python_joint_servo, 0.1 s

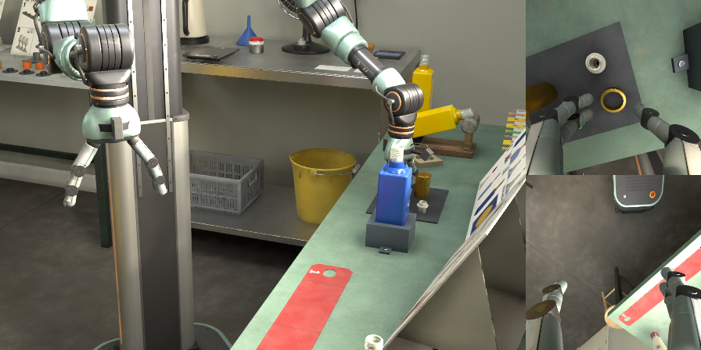R joints 24 0 81 0 -105 -90, 544 -237 253, 0 0 -100, 0 100 0, 126, tips 0 -75 146, 12 74 147, -12 74 147. L joints -10 33 69 -143 62 -80, 315 489 43, 0 0 -100, 39 -92 0, 56, tips 0 37 146, 12 -36 147, -12 -36 147. Torso joints 945. Base. Camera 1629 -481 690, -85 40 -35, 42 91 1
right.servo_j([0.427, 0.000, 1.408, -0.001, -1.835, -1.571])
right.gripper.move(0.126)
right.move_thumb(0.000, -0.075, 0.146)
right.move_index(0.012, 0.074, 0.147)
right.move_middle(-0.012, 0.074, 0.147)
left.servo_j([-0.169, 0.574, 1.197, -2.491, 1.089, -1.395])
left.gripper.move(0.056)
left.move_thumb(0.000, 0.037, 0.146)
left.move_index(0.012, -0.036, 0.147)
left.move_middle(-0.012, -0.036, 0.147)
torso.move(0.945)
base.move(0.000, 0.000, 0.000)

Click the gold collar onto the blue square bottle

right.servo_j([0.426, 0.000, 1.410, -0.001, -1.835, -1.571])
left.servo_j([-0.134, 0.543, 1.120, -2.512, 1.053, -1.430])
